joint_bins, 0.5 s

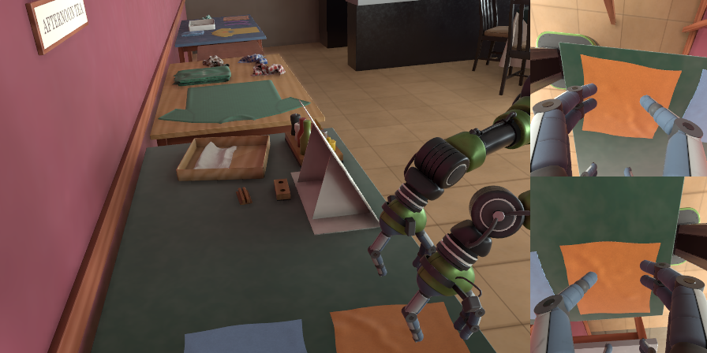R joints -24 -11 98 -20 -51 -148, 425 -95 123, -1 0 -100, -100 0 1, 60, tips 0 -39 146, 12 38 147, -12 38 146. L joints -25 -11 97 -20 -51 -148, 426 92 123, -1 0 -100, 100 -1 -1, 60, tips 0 39 146, 12 -38 147, -12 -38 147. Torso joints 840. Base. Camera 761 713 743, -8 -90 -42, -99 12 -7

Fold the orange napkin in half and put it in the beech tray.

130 139 91 116 150 147 122 128 128 128 128 128 128 128 128 128 134 141 89 129 156 123 122 128 128 128 128 128 128 128 128 128 128 128 128 128
